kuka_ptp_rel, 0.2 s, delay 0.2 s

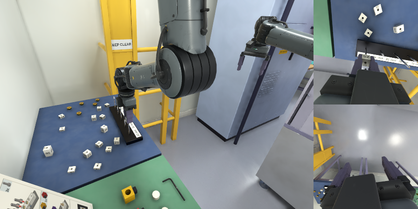R joints -20 8 5 125 32 -108 27, 300 -340 315, 0 0 -100, -87 -50 0, 94. L joints -20 -7 11 96 10 -76 79, 286 299 123, 0 0 -100, 98 21 0, 23. Torso joints 786. Base. Camera -308 348 538, 83 -26 -50, -28 -96 3

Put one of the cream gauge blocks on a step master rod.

L: PTP_REL {A1 0.50, A2 -0.53, A3 0.94, A4 -1.06, A5 -0.65, A6 0.37, A7 -0.39}
L: GRIP(0.0)
